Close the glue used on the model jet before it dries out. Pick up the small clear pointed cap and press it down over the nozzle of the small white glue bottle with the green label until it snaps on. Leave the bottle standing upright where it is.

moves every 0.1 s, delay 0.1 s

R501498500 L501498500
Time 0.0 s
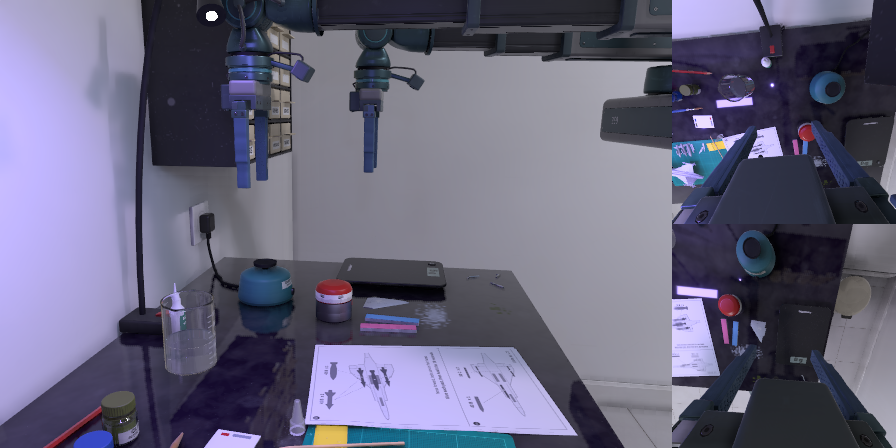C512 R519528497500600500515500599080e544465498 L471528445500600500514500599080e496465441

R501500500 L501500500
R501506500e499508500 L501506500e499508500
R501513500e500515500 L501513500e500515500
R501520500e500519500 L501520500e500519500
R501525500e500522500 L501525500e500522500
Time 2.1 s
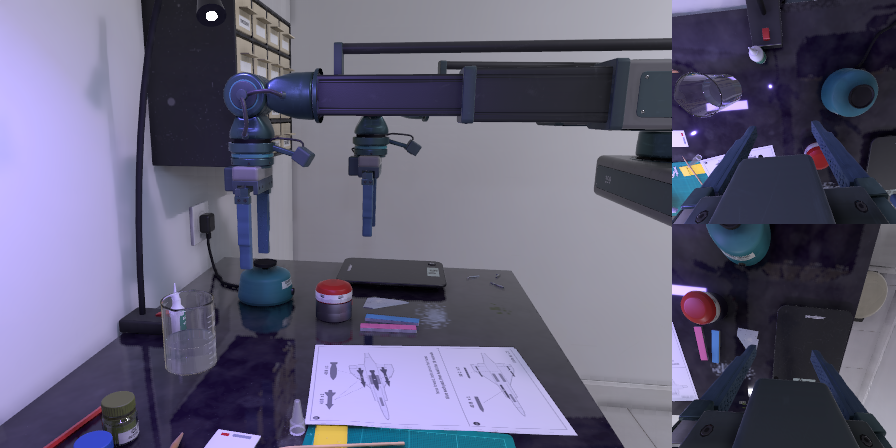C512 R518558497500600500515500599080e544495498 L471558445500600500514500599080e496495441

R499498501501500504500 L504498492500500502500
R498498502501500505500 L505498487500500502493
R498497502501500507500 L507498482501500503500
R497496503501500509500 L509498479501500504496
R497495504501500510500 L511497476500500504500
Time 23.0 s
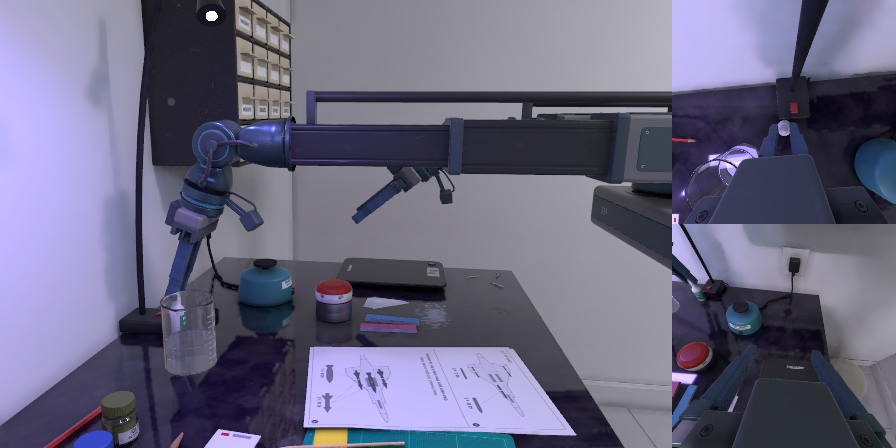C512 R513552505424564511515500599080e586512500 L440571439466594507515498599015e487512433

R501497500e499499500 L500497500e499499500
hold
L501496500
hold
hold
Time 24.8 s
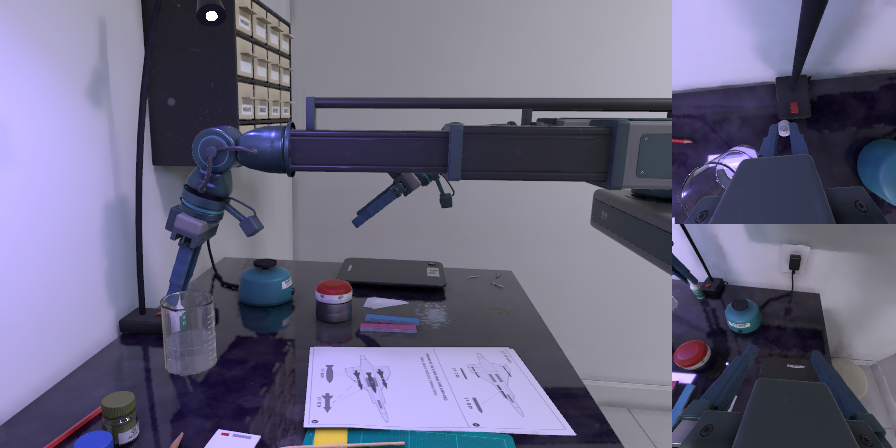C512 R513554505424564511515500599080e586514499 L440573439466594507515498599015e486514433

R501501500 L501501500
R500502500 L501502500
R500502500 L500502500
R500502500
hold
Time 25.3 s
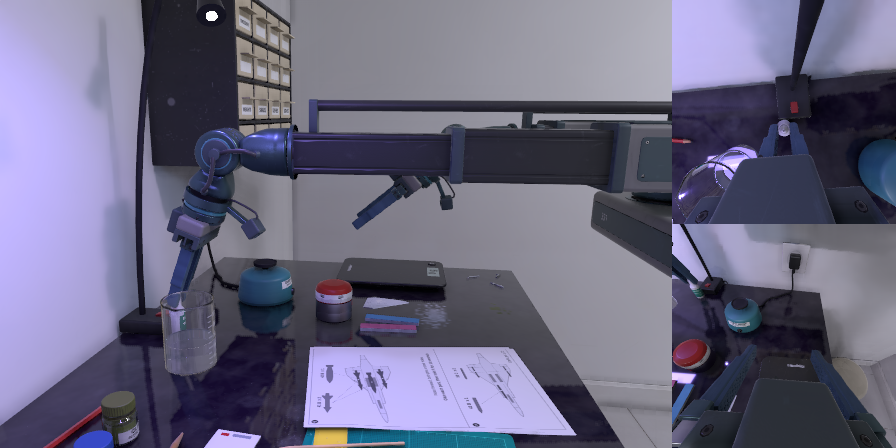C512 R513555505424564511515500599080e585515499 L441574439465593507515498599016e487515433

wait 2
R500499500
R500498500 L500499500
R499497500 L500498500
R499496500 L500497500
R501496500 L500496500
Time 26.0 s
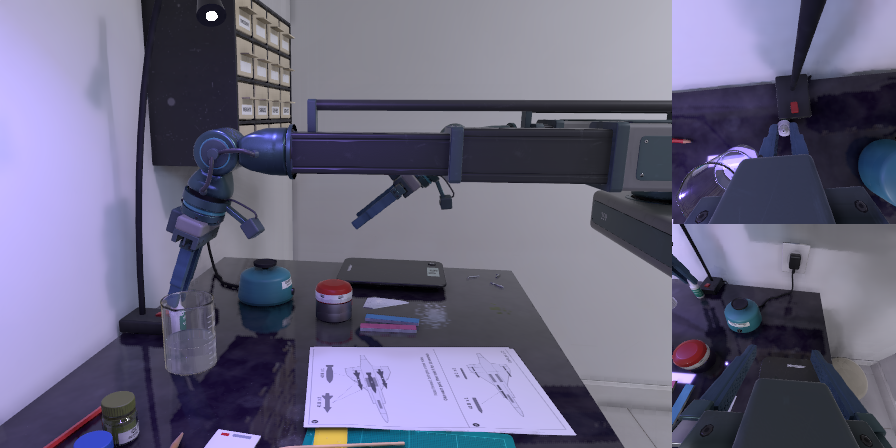C512 R513554505424564511515500599080e585514500 L440574439465594507515498599015e487514433

R502496500 L501495500
L501496500
hold
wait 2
L501499500
R501500500 L501500500
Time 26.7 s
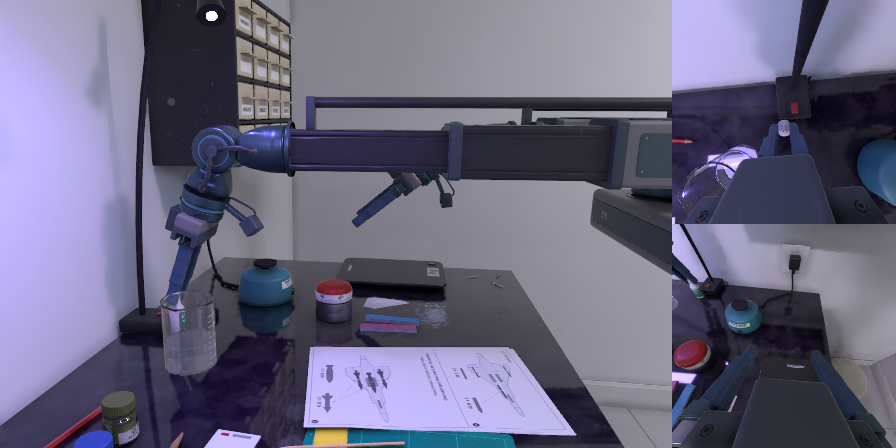C512 R513554505424564511515500599080e586513500 L440573439466594507515498599015e487513433

R501501500 L501501500
R500501500
L501499500
hold
hold
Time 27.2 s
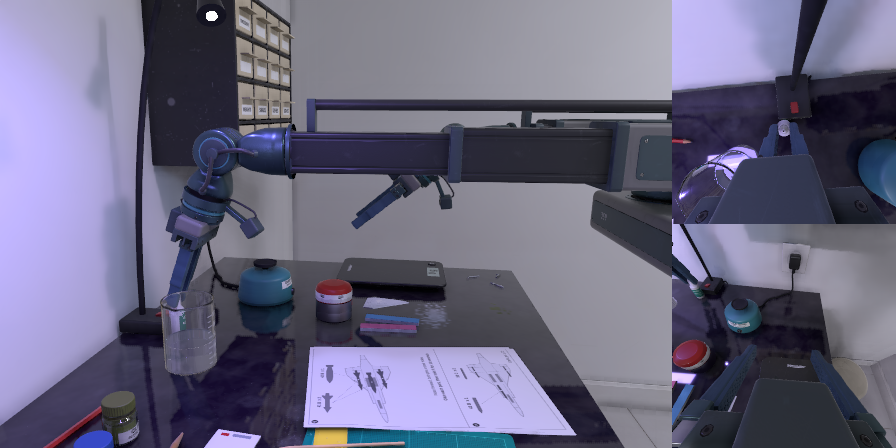C512 R513554505424564511515500599080e585514500 L440574439466594507515498599015e487514433

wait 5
L501498500500500500515
L501498500500500500504
hold
hold
L501498500500500500494
hold
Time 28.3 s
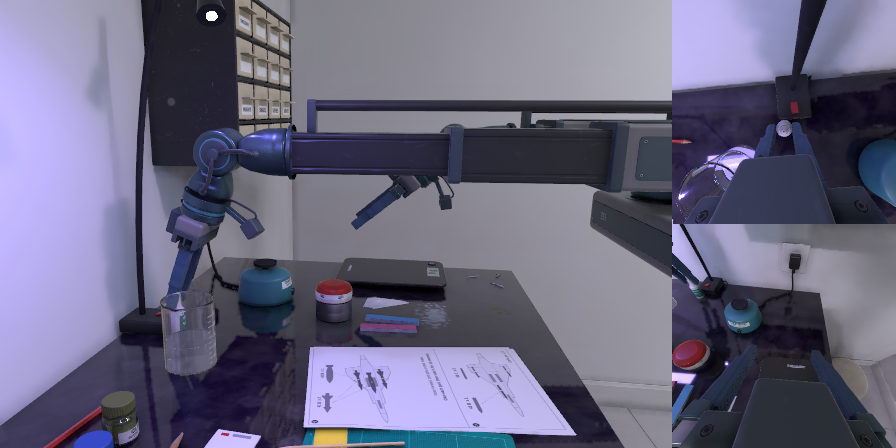C512 R513555505424564511515500599080e585514500 L440574439466594507515498599023e487514433

L501498500500500500508
hold
L500498500500500500510
hold
L501498500
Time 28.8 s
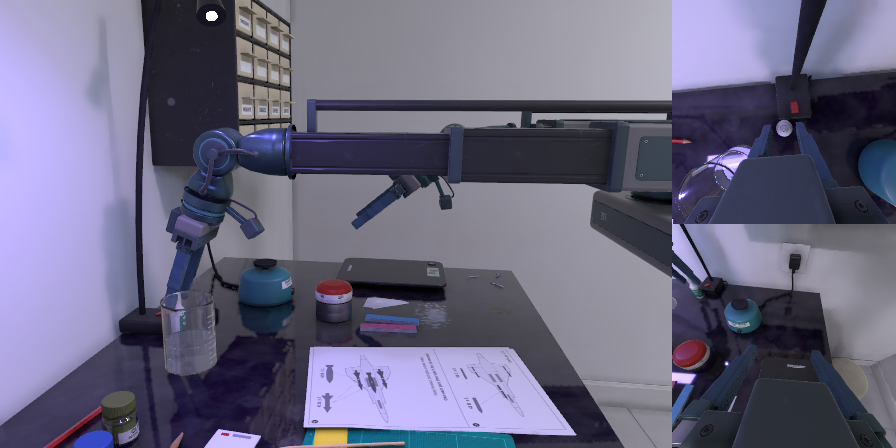C512 R513554505424564511515500599080e585514500 L440574439466594507515498599037e487514433

hold
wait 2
R501496500 L501495500
R501490500e500491500 L501489500e500491500
R501481500e500484500 L501481500e500484500
R501474500e501479500 L501474500e501479500
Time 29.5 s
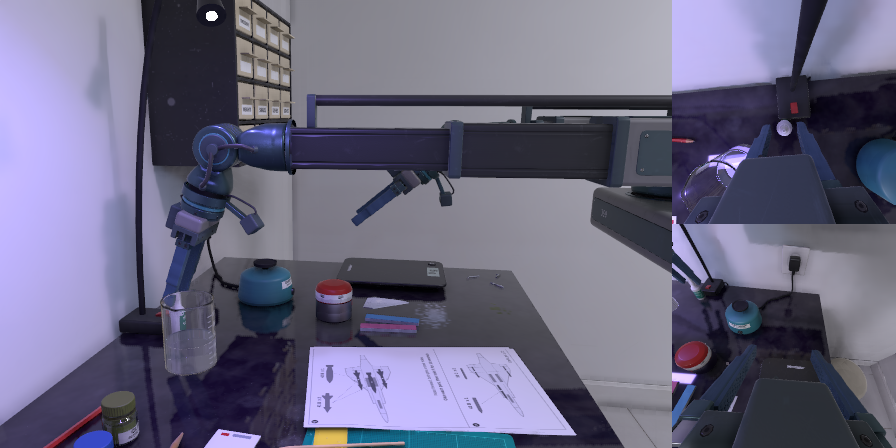C512 R513552505424564511515500599080e585513500 L440571439466594507515498599037e487513433

R501471500e503478500 L501470500e503478499
R501471500e503478500 L501470500e503478499
R501473500e501478500 L500471500e501478500
R501475500e500479500 L500473500e499479500
R501480500e497479500 L501477500e496479501
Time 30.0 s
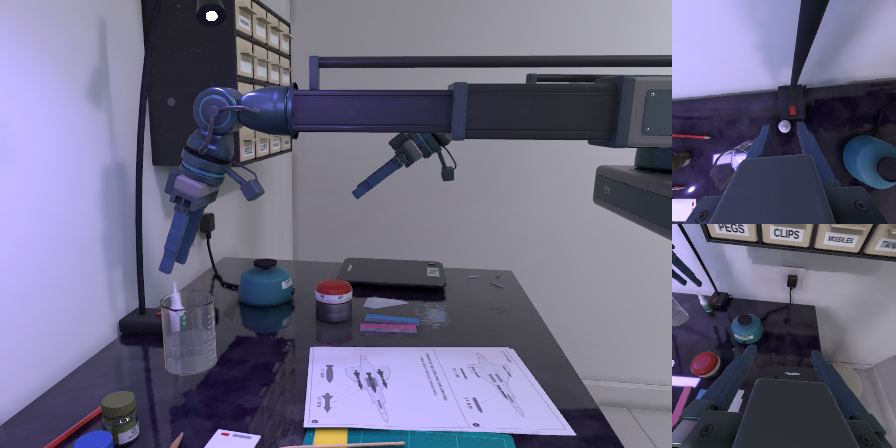C512 R513538505423563511515500599080e586500499 L440558439464593507515498599037e488500433

R501487500e497486500 L501485500e497486501
hold
hold
hold
hold
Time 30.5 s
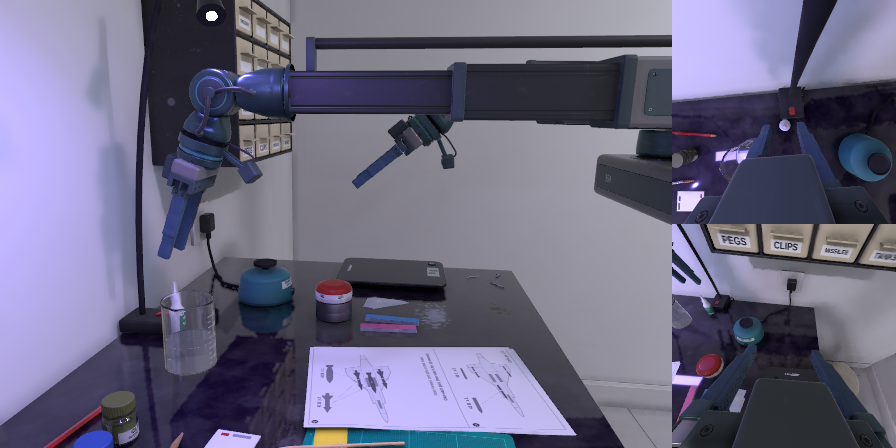C512 R513535505424564511515500599080e586494500 L440554439466594507515498599037e487494433

L505498500500500500540
L509498499500500500540
L515498498500500500540
L521498496500500500538
L527498496
L531498496
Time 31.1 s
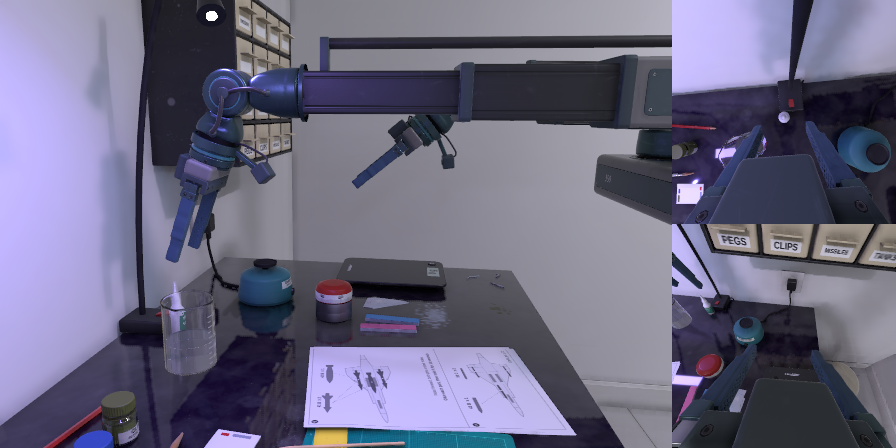C512 R513534505424564511515500599080e586494500 L446554438466594507515498599071e493494432

L532498496
L531498496
L527498496
L523498497
L517498498
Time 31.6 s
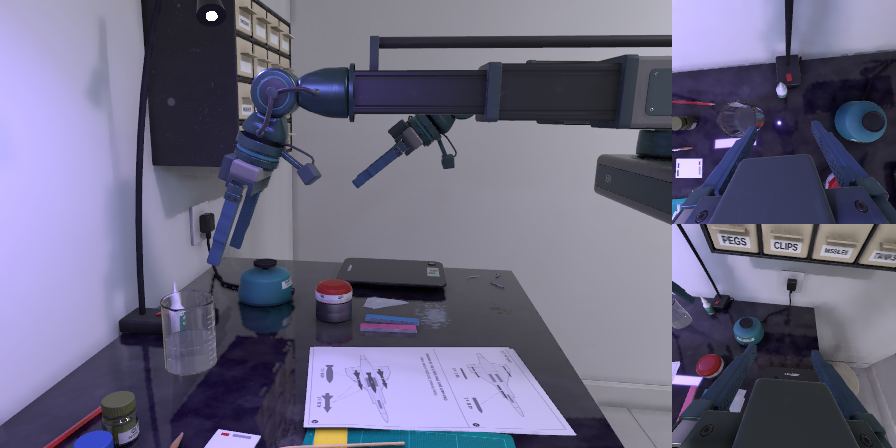C512 R513534505424564511515500599080e586494500 L462554436466594507515498599080e509494430

L511498499
L505499499
hold
L501498500
hold
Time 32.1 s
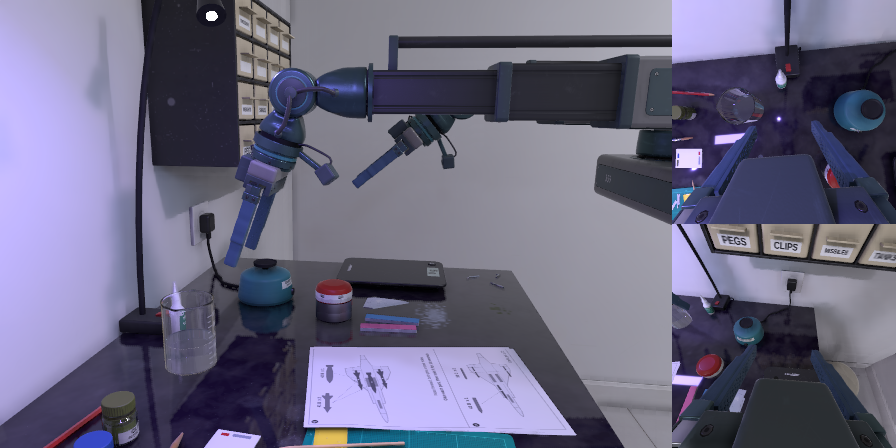C512 R513534505424564511515500599080e586494500 L467554435466594507515498599080e514494429

hold
hold
hold
hold
hold
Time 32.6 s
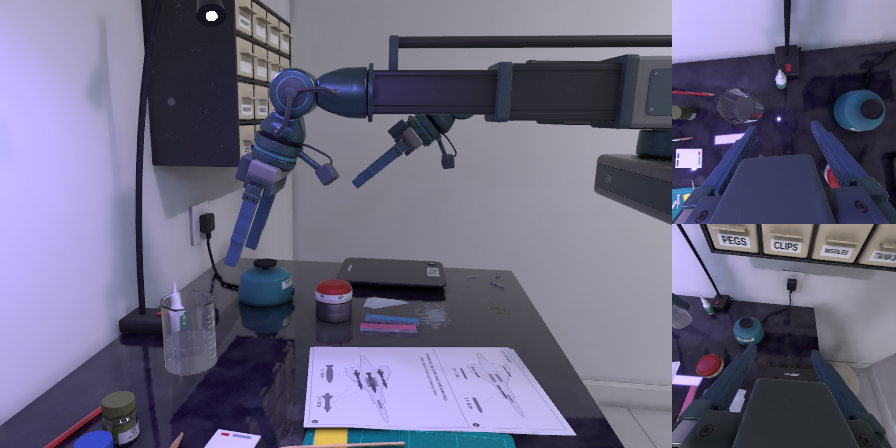C512 R513534505424564511515500599080e586494500 L467554435466594507515498599080e514494429

hold
hold
hold
hold
hold
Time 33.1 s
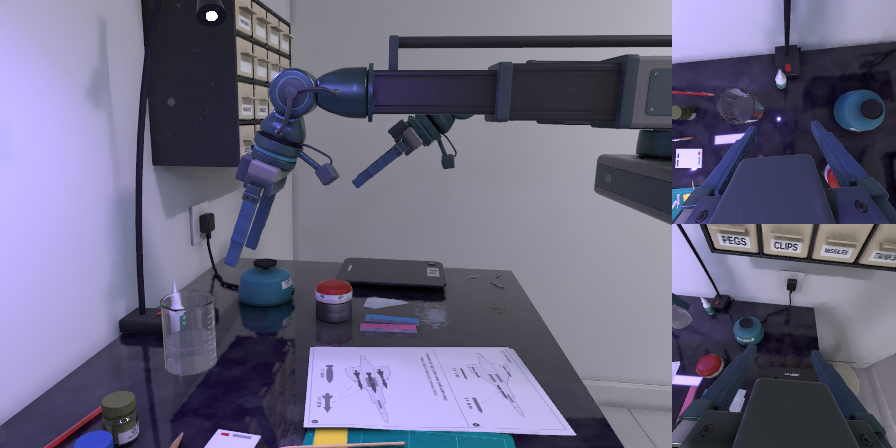C512 R513534505424564511515500599080e586494500 L467554435466594507515498599080e514494429

done
